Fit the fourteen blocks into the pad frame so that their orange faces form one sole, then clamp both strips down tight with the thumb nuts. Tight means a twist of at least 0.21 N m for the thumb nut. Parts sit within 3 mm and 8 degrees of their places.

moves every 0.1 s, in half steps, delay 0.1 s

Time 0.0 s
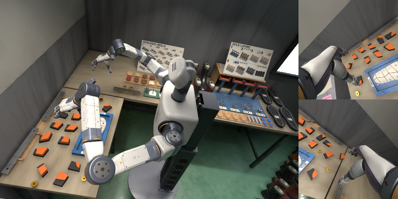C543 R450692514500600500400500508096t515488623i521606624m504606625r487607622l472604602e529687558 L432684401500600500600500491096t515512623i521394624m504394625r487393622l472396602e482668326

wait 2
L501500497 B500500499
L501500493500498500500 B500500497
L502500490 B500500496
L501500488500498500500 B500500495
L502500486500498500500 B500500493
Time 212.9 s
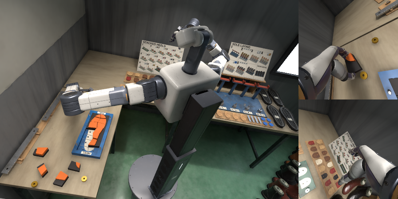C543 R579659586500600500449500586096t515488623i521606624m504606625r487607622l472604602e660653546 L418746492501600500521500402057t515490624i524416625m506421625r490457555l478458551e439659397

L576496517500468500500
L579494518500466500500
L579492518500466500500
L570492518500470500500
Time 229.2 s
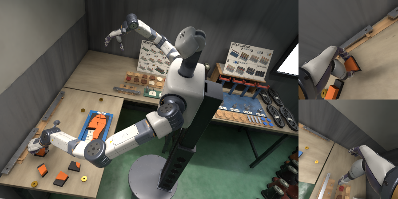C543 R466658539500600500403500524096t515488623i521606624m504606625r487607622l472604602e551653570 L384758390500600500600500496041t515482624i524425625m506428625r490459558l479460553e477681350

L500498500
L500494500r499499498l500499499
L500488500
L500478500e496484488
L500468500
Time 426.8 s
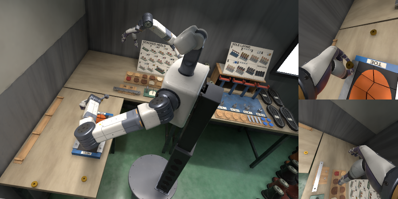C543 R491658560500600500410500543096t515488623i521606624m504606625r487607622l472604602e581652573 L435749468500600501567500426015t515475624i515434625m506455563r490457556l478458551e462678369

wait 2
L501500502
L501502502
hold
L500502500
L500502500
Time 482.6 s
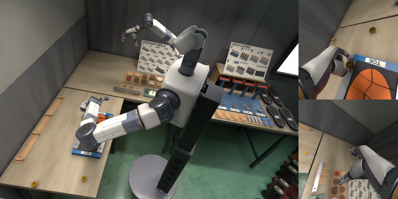C543 R491658560500600500410500543096t515488623i521606624m504606625r487607622l472604602e581652573 L435753468500600501567500426005t501468624i528441625m507455570r490458563l478459556e463680370

Lt495502500i505497500
L498502501t497504500i503496500
Lt503507500i496493500
Lt511508500i489492500
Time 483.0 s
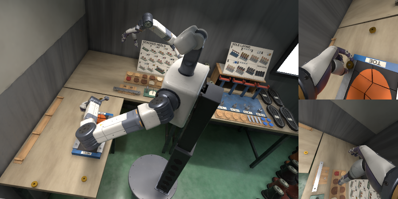C543 R491658560500600500410500543096t515488623i521606624m504606625r487607622l472604602e581652573 L435754468500600501567500426009t497470624i532438625m507455570r490458563l478459556e463680370

Lt515508500i485493500
Lt513503500i488497500
Lt508497500i494504500
Lt504490499i499510499
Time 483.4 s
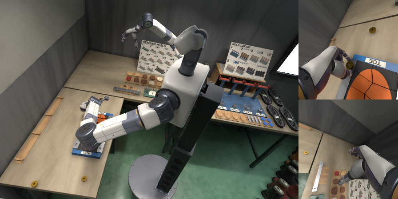C543 R491658560500600500410500543096t515488623i521606624m504606625r487607622l472604602e581652573 L435754468500600501567500426020t513477624i516430625m507455570r490458563l478459556e463680370

Lt501488498i501512498
Lt498490498i501510498
Lt497490498i502510498
Lt497490498i504510498
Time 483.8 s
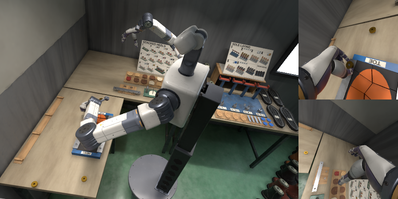C543 R491658560500600500410500543096t515488623i521606624m504606625r487607622l472604602e581652573 L435754468500600501567500426013t513473624i516435625m507455570r490458563l478459556e463680370

Lt496489497i505510497
Lt496488498i505511497
Lt496487498i504511497
Lt497486498i503512497
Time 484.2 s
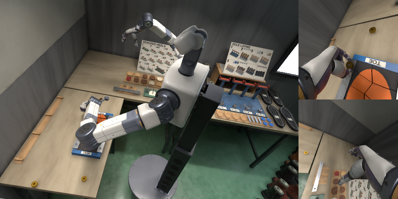C543 R491658560500600500410500543096t515488623i521606624m504606625r487607622l472604602e581652573 L435754468500600501567500426011t507472624i523437625m507455570r490458563l478459556e463680370

Lt499485498i502512497
Lt500486498i500512497
Lt496498500i503501500
Lt495501500i504498500
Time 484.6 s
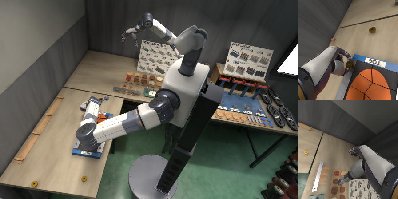C543 R491658560500600500410500543096t515488623i521606624m504606625r487607622l472604602e581652573 L435754468500600501567500426005t500468624i529441625m507455570r490458563l478459556e463680370

Lt496502500i504496500
Lt501505500i500494500
Lt508508500i492492500
Lt515508500i486492500
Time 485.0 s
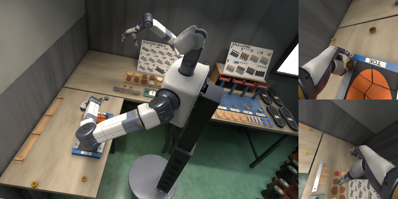C543 R491658560500600500410500543096t515488623i521606624m504606625r487607622l472604602e581652573 L435754468500600501567500426013t500473624i529434625m507455570r490458563l478459556e463680370

Lt515506500i486495500
Lt509500500i491501500
Lt504493499i497508499
Lt502488498i500512498
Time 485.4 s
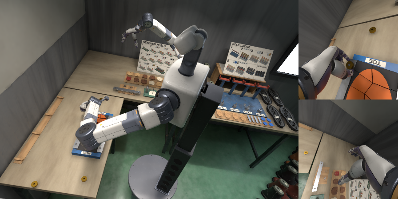C543 R491658560500600500410500543096t515488623i521606624m504606625r487607622l472604602e581652573 L435754468500600501567500426016t514475624i515433625m507455570r490458563l478459556e463680370

Lt499488498i501512498
Li502510498
Lt497490498i503510498
Lt497489497i504510497
Lt496488498i505511497
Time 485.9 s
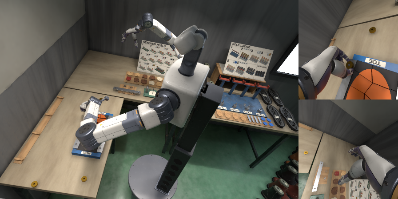C543 R491658560500600500410500543096t515488623i521606624m504606625r487607622l472604602e581652573 L435754468500600501567500426013t513473624i516435625m507455570r490458563l478459556e463680370

Lt496487498i505511497
Lt496486498i504512497
Lt498485498i503512497
Lt500485498i501512497
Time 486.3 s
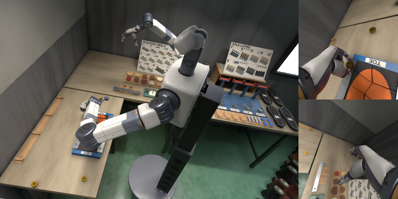C543 R491658560500600500410500543096t515488623i521606624m504606625r487607622l472604602e581652573 L435754468500600501567500426010t505471624i524437625m507455570r490458563l478459556e463680370

Lt496496500i503502500
Lt496500500i504499500
Lt495502500i504497500
Lt499504500i502496500
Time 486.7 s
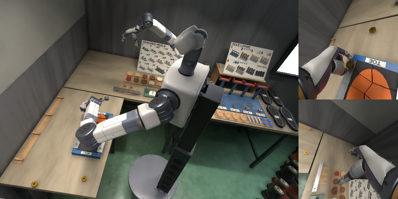C543 R491658560500600500410500543096t515488623i521606624m504606625r487607622l472604602e581652573 L435754468500600501567500426006t498468624i531440625m507455570r490458563l478459556e463680370

Lt505507500i495493500
Lt513508500i488492500
Lt516507500i485494500
Lt512502500i489499500
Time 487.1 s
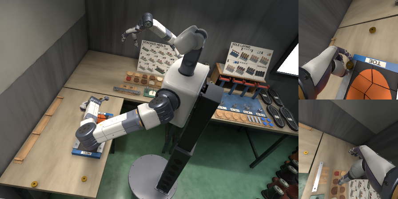C543 R491658560500600500410500543096t515488623i521606624m504606625r487607622l472604602e581652573 L435754468500600501567500426018t506476625i523431625m507455570r490458563l478459556e463680370

Lt506495499i495505499
Lt502489498i499511498
Lt501488498i501512498
Lt498489498
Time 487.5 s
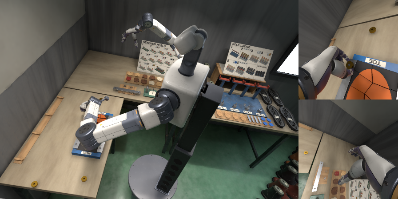C543 R491658560500600500410500543096t515488623i521606624m504606625r487607622l472604602e581652573 L435754468500600501567500426014t514474624i515435625m507455570r490458563l478459556e463680370

Li503510498
Lt497489498i504510498
Lt496488497i504511497
Lt495487498i504511497
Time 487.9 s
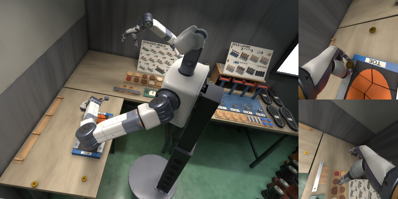C543 R491658560500600500410500543096t515488623i521606624m504606625r487607622l472604602e581652573 L435753468500600501567500426013t511473624i519435625m507455570r490458563l478459556e463680370

Lt496486498i504512497
Lt497485498i504512497
Lt499485498i502512497
Li500512497
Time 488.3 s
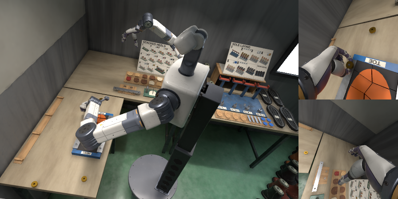C543 R491658560500600500410500543096t515488623i521606624m504606625r487607622l472604602e581652573 L435753468500600501567500426007t502469624i528440625m507455570r490458563l478459556e463680370

Lt496498500i503501500
Lt495501500i504497500
Lt497502500i503496500
Lt503505500i498494500
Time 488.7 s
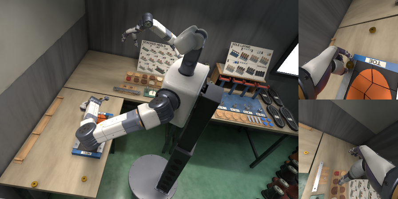C543 R491658560500600500410500543096t515488623i521606624m504606625r487607622l472604602e581652573 L435754468500600501567500426007t497469624i532439625m507455570r490458563l478459556e463680370

Lt510508500i491492500
Lt515508500i486492500
Lt514505500i487496500
Lt508499499i492502499
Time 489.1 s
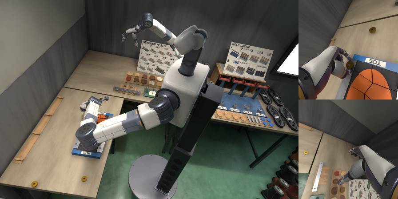C543 R491658560500600500410500543096t515488623i521606624m504606625r487607622l472604602e581652573 L435754468500600501567500426020t512477625i518430625m507455570r490458563l478459556e463680370

Lt503492499i497509499
Lt501488498i500512498
Lt499489498i502511498
Lt498489498
Lt498489498i504510498
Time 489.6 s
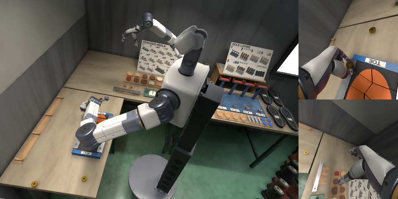C543 R491658560500600500410500543096t515488623i521606624m504606625r487607622l472604602e581652573 L435754468500600501567500426014t513474624i516435625m507455570r490458563l478459556e463680370

Lt496488498i504511498
Lt496487498i505511498
Lt496486498i505512497
Lt497485498i504513497
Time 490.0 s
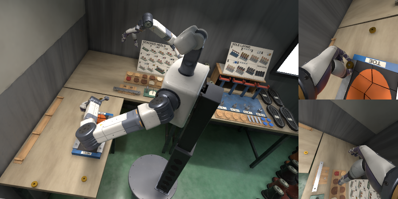C543 R491658560500600500410500543096t515488623i521606624m504606625r487607622l472604602e581652573 L435753468500600501567500426013t509473625i520435626m507455570r490458563l478459556e463680370

Lt499485498i502513497
Lt500485498
Lt496497500i502501500
Lt495500500i504498500
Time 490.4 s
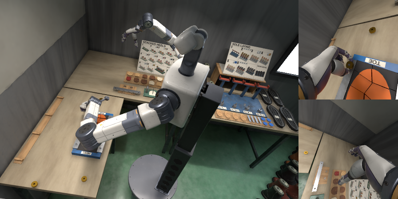C543 R491658560500600500410500543096t515488623i521606624m504606625r487607622l472604602e581652573 L436753468500600501567500426006t501469625i529441625m507455570r490458563l478459556e463680370

Lt495501500i504497500
Lt500503500i501496500
Lt507506500i493493500
Lt514508500i487492500
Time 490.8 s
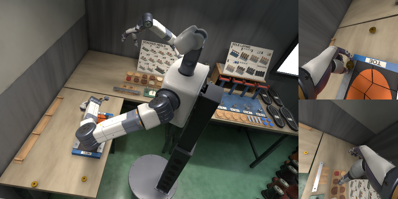C543 R491659560500600500410500543096t515488623i521606624m504606625r487607622l472604602e581652573 L435754468500600501567500426010t497471625i532437625m507455570r490458563l478459556e463680370

Lt515507499i485494500
Lt510502499i490500499
Lt505494499i496506499
Lt502489498i500512498
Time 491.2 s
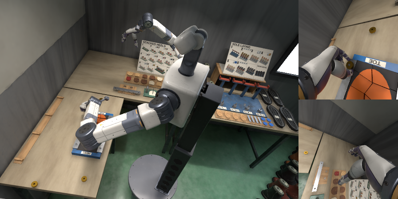C543 R491658560500600500410500543096t515488623i521606624m504606625r487607622l472604602e581652573 L435754468500600501567500426019t514477624i515431625m507455570r490458563l478459556e463680370

Lt502488498i501512498
Lt499489498i502511498
Lt498489498i503511498
Lt496488498i504511497
Lt496487498i505511497
